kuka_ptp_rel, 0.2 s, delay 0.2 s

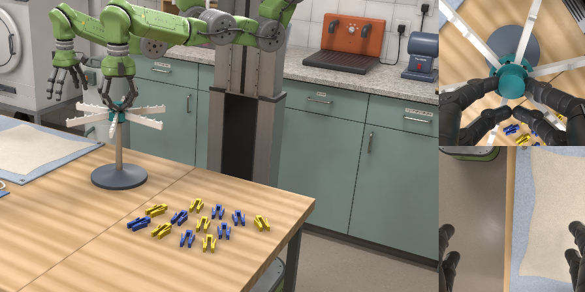R joints 46 -22 70 65 118 150 68, 346 -473 164, 0 0 -100, 100 7 0, 126, tips 18 -74 147, 18 74 147, -18 74 147, -18 -74 147. L joints -33 25 62 17 48 -131 38, 540 -104 235, 0 0 -100, -72 69 -1, 24, tips 18 19 146, 18 -20 146, -18 -7 143, -18 9 143. Torso joints 842. Base. Camera 1740 828 741, -83 -42 -38, -47 88 5

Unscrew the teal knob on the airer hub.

R: PTP_REL {A1 -0.05, A2 0.37, A3 -0.81, A4 0.64, A5 -0.45, A6 0.51, A7 -0.39}
L: PTP_REL {A1 -0.42, A2 -2.21, A3 2.44, A4 0.00, A5 0.34, A6 -0.55, A7 25.82}
L: GRIP(8.7)
